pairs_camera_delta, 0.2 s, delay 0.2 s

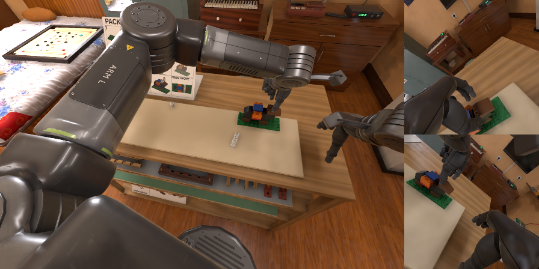R 358 19 493, 4 59 81, 24 -79 56, 96, tips 15 -12 123, 21 106 124, 4 106 125, -13 107 122, -28 104 102. L 249 -109 581, 4 59 81, -26 79 -56, 41, tips 15 -19 124, 23 -74 125, 6 -74 125, -10 -40 63, -22 -40 55. Base. Head 28 50. Camera 533, -4 -59 -81

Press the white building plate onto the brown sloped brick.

R: position x=+0 y=+0 z=+0 rotation rx=-0.1 ry=+0.0 rz=+0.0 thumb thumb_x=+0 thumb_y=+0 thumb_z=+0 | L: position x=+0 y=-1 z=-1 rotation rx=-0.1 ry=+0.0 rz=+0.1 thumb thumb_x=+0 thumb_y=+1 thumb_z=+0 index index_x=+0 index_y=-1 index_z=+0 middle middle_x=+0 middle_y=+0 middle_z=+0 ring ring_x=+0 ring_y=+0 ring_z=+3 little little_x=+1 little_y=+1 little_z=+4 | base forward=+0 left=+0 turn_left=+0.0
